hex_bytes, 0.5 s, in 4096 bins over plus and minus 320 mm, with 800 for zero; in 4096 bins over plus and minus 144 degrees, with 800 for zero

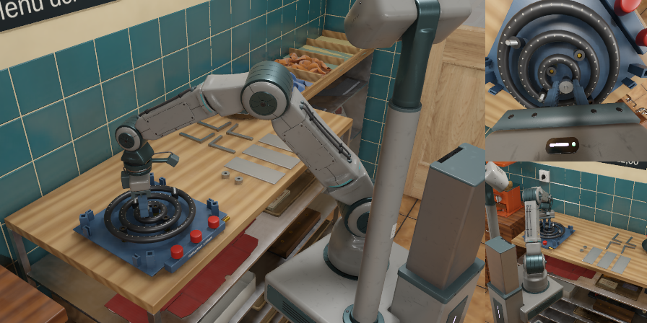R -257 772 1015, 0 100 0, 19 0 -98, 26. Base. Camera 845, 0 53 85, 100 0 0

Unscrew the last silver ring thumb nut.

7FD8017FF800804479D06800800800
